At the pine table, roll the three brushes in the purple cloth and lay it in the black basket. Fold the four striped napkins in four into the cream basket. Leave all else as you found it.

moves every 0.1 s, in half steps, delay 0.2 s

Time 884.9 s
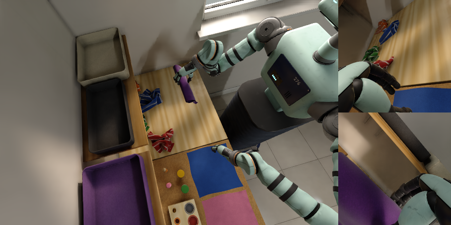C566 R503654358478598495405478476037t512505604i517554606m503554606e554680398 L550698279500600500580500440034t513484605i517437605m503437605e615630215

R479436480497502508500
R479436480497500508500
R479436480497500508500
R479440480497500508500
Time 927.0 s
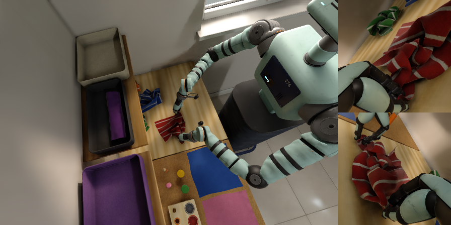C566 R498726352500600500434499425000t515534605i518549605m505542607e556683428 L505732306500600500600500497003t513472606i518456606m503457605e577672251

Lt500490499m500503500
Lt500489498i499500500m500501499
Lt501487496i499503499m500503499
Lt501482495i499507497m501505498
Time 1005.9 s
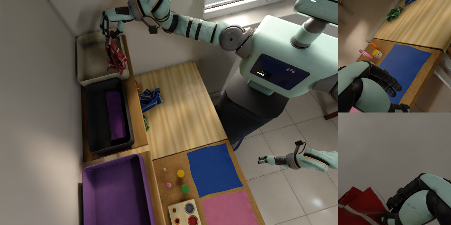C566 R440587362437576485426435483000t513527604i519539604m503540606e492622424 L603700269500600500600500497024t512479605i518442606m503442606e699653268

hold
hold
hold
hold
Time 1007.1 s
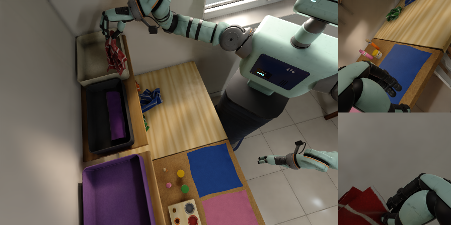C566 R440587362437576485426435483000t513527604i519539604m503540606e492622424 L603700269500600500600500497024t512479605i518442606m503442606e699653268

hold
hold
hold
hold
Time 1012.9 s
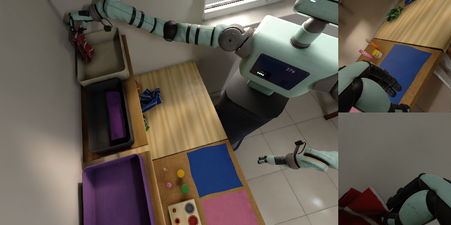C566 R387610400433573485429431484000t513527604i519539604m503540606e492633423 L603700269500600500600500497024t512479605i518442606m503442606e699653268

R509508503500500494500
R514508503503500492500
R518508504503500491500
R518508504501500490500
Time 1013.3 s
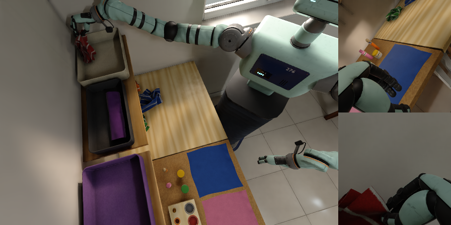C566 R388613401436576485426434484000t513527604i519539604m503540606e492634424 L603700269500600500600500497024t512479605i518442606m503442606e699653268

R516508503501500490500
R516508503503500491500
R518508504503500492500
R518508504501500492500
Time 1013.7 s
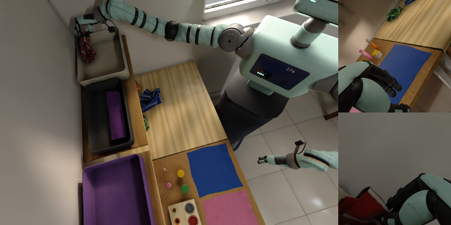C566 R391616401442580486422440482000t513527604i519539604m503540606e493635425 L603700269500600500600500497024t512479605i518442606m503442606e699653268

R516508503501500490500
R516508503503500491500
R516508503503500491500
R516508503501500490500
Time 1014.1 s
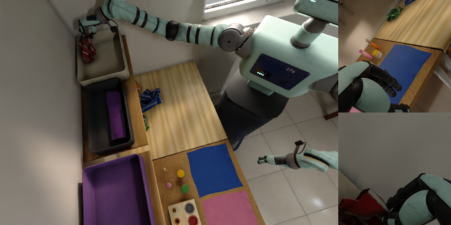C566 R395619402447584488418446482000t513527604i519539604m503540606e494636427 L603700269500600500600500497024t512479605i518442606m503442606e699653268

R518508504501500490500
R518508504503500491500
R516508503503500491500
R516508503501500490500
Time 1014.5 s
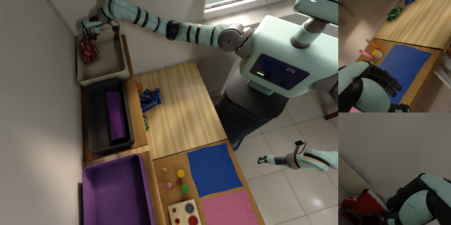C566 R398622403454588489414453481000t513527604i519539604m503540606e494636428 L603700269500600500600500497024t512479605i518442606m503442606e699653268

R514506503
R508500503501500498500
R504498501501500498500
hold
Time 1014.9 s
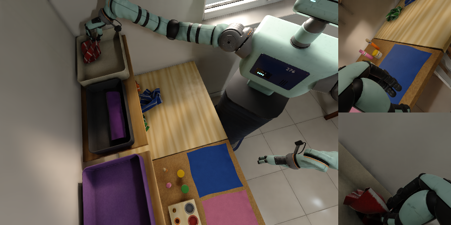C566 R401624403459591490411458480000t513527604i519539604m503540606e495636429 L603700269500600500600500497024t512479605i518442606m503442606e699653268

hold
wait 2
R505494497
hold
hold
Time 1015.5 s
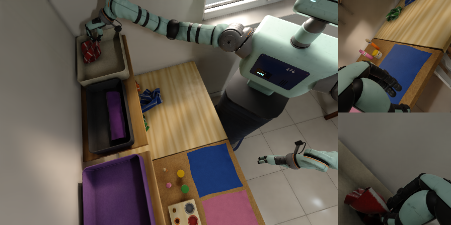C566 R401624403460591491411459480000t513527604i519539604m503540606e495636429 L603700269500600500600500497024t512479605i518442606m503442606e699653268

R504496501
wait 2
R510502501501500496500
R516506503503500491500
R518506504503500486500
R518506504503500486500
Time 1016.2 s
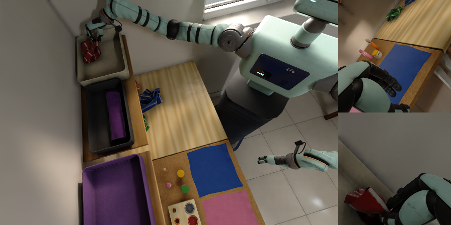C566 R402625403461592491410460480000t513527604i519539604m503540606e495636429 L603700269500600500600500497024t512479605i518442606m503442606e699653268

R515508505504500489500
R515508505504500489500
R518508504502500488500
R518508504502500488500
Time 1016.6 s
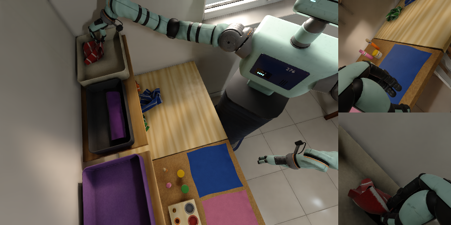C566 R405627404470595493407469479000t513527604i519539604m503540606e495635430 L603700269500600500600500497024t512479605i518442606m503442606e699653268

R518508504503500486500
R518508504503500486500
R516506503501500490500
R512504502503500492500
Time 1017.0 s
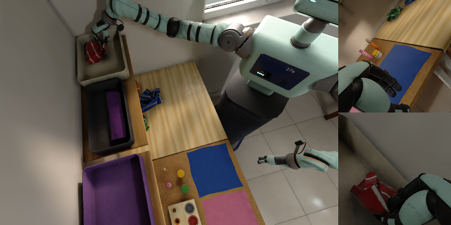C566 R409630405480598495405479479000t513527604i519539604m503540606e495634430 L603700269500600500600500497024t512479605i518442606m503442606e699653268

R512504502503500492500
R512504502500500494500
R511504504500500494500
R511506504503500492500
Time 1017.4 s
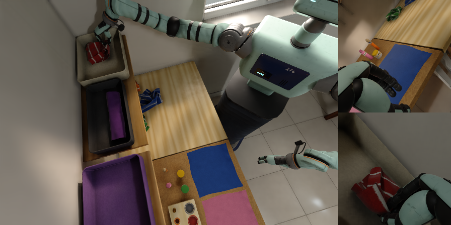C566 R411632405487599497403486478000t513527604i519539604m503540606e495633431 L603700269500600500600500497024t512479605i518442606m503442606e699653268

R512506502503500492500
R512504502503500492500
R512504502502500494500
R512504502500500494500
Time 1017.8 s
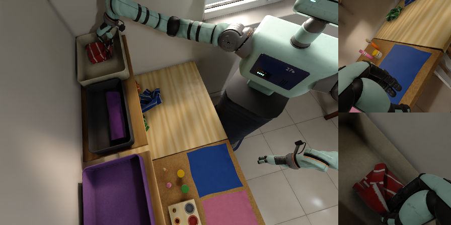C566 R413634406492600498403492478000t513527604i519539604m503540606e495633431 L603700269500600500600500497024t512479605i518442606m503442606e699653268

hold
hold
hold
R508500501499494502500
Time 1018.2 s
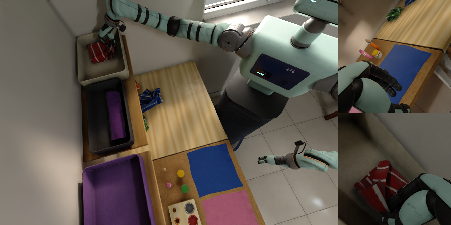C566 R415636406496600499402496478000t513527604i519539604m503540606e495633432 L603700269500600500600500497024t512479605i518442606m503442606e699653268

R512502502498488506500
R511502504497486508500
R511502504498488506500
R508500503501492504500
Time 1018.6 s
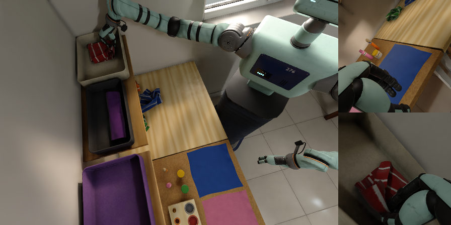C566 R416636406494600498404494474000t513527604i519539604m503540606e496635433 L603700269500600500600500497024t512479605i518442606m503442606e699653268

hold
R504498499
hold
hold
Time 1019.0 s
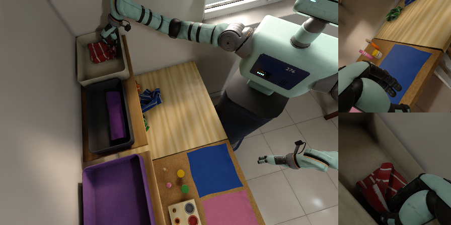C566 R417637407491600497406491468000t513527604i519539604m503540606e497638434 L603700269500600500600500497024t512479605i518442606m503442606e699653268

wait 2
Rt500507498i499499500m500501499
Rt500501499i499509501m500510500
Rt500496500i500514502m500513500
Rt500495500i500515500m500512499
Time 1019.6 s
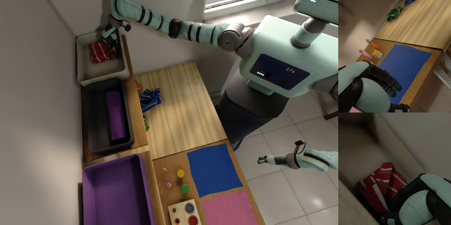C566 R417637407491600497406491468001t513527604i518540605m503541605e497638434 L603700269500600500600500497024t512479605i518442606m503442606e699653268

Ri500511500m500509500
hold
Ri500502500
hold
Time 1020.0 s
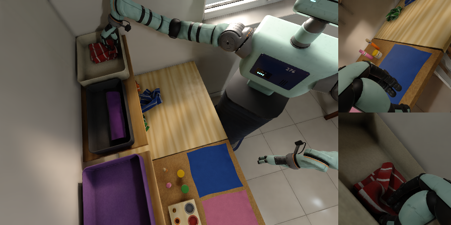C566 R417637407491600497406491468018t513524604i518555605m503554605e497638434 L603700269500600500600500497024t512479605i518442606m503442606e699653268

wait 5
R502488501501500498500
R501482503
R501478503501500498500
R501476498501500496500
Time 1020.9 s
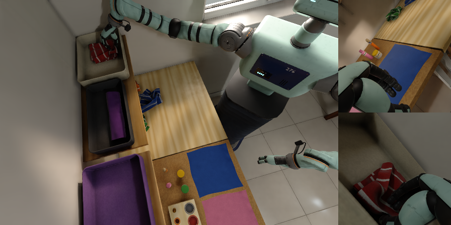C566 R417637407492600497406492468020t513523604i518556605m503556605e497637434 L603700269500600500600500497024t512479605i518442606m503442606e699653268

R501478498
R502478501501500498500
R502480501501500496500
R503476499
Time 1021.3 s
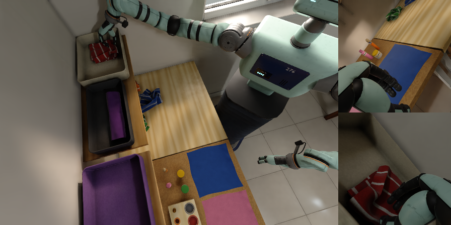C566 R416633407494600498405494468020t513523604i518556605m503556605e496633432 L603700269500600500600500497024t512479605i518442606m503442606e699653268

R504470495500502500500
R504462489499502502500
R504458487499502504500
R504458487499504504500
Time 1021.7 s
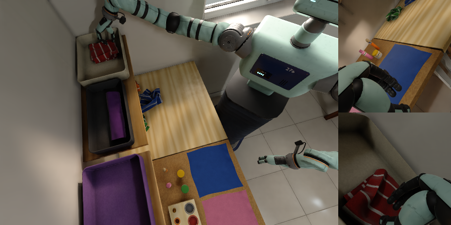C566 R416628406496600499405496468020t513523604i518556605m503556605e495628431 L603700269500600500600500497024t512479605i518442606m503442606e699653268

R504460487499504504500
R504462489499502504500
R503476492
R503488499
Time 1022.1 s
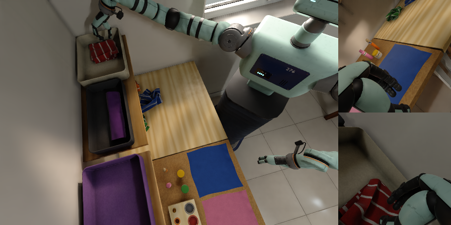C566 R416620403494600499405494471020t513523604i518556605m503556605e494622430 L603700269500600500600500497024t512479605i518442606m503442606e699653268

hold
hold
R491510497497500508500t500502500i500497500m500497500e494524494
R477522494496500513500t500504500i500495500m500495500
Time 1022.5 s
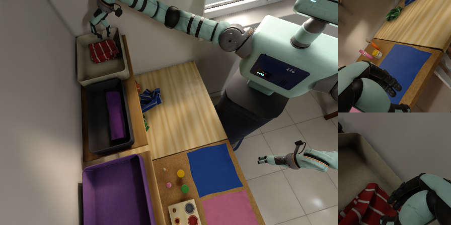C566 R416617402493600498405493471020t513523604i518556605m503556605e494619429 L603700269500600500600500497024t512479605i518442606m503442606e699653268

R471524492495500515500i500495500m500495500
R471524492495498515500t500504500i500495500m500495500
R473526493495498515500m500497500
R475524494494500517500t499500500m500499500
